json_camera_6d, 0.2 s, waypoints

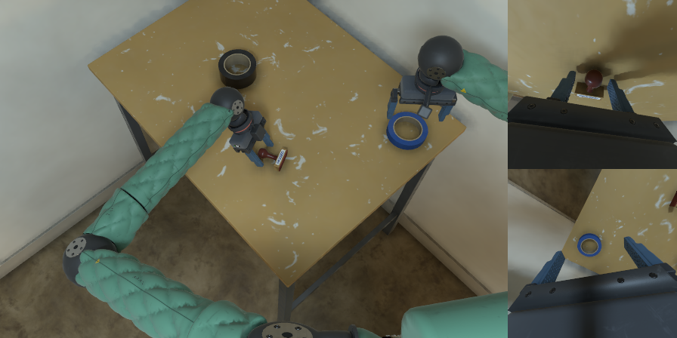R 384 -130 1252, 3 46 89, -100 -5 6, 110. L 28 -45 1480, 46 57 68, 41 -82 41, 60. Camera 1320, -3 -45 -89
{"right": {"position": [0.384, -0.130, 1.252], "rotation": [-0.073, 0.888, -0.453, -0.997, -0.049, 0.064], "gripper": 0.110}, "left": {"position": [0.028, -0.045, 1.480], "rotation": [-0.786, -0.094, 0.610, 0.413, -0.815, 0.406], "gripper": 0.060}}

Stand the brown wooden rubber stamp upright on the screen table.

{"right": {"position": [0.384, -0.130, 1.252], "rotation": [-0.073, 0.889, -0.453, -0.997, -0.050, 0.063], "gripper": 0.110}, "left": {"position": [0.028, -0.044, 1.482], "rotation": [-0.788, -0.094, 0.609, 0.412, -0.816, 0.406], "gripper": 0.060}}
